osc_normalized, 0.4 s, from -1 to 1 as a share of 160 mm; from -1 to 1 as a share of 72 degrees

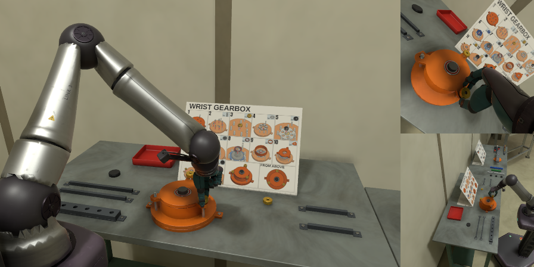R 439 -213 88, 0 -1 -100, 98 22 -1, 31, tips 15 23 125, 24 69 126, 6 69 125, -10 40 60, -22 40 54. Base. Camera -298 -445 586, 89 29 -36, 30 -95 -1

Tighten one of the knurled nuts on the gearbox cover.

[-0.003, -0.004, 0.002, 0.001, -0.001, 0.662, 0.36, -0.001, 0.008, 0.000, 0.000, 0.000, 0.000, 0.000, 0.000, 0.000, 0.000, -0.001, 0.012, -0.002, 0.000, 0.019, 0.000, 0.000, 0.000]
